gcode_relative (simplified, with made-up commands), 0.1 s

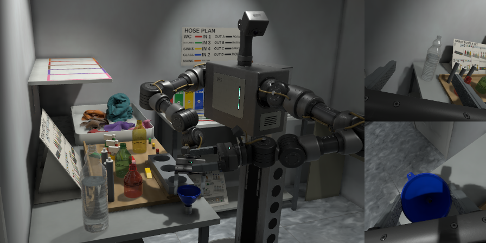R 467 220 82, 39 51 -77, 79 -61 0, 83. L 544 364 278, 85 -50 -14, -51 -86 0, 110. Base. Camera 1110 1188 695, -51 -81 -29, -85 53 2

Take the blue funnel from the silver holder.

T1 G91 G1 X0.0 Y0.2 Z4.3 A0.0 B0.0 C0.0 S80.7
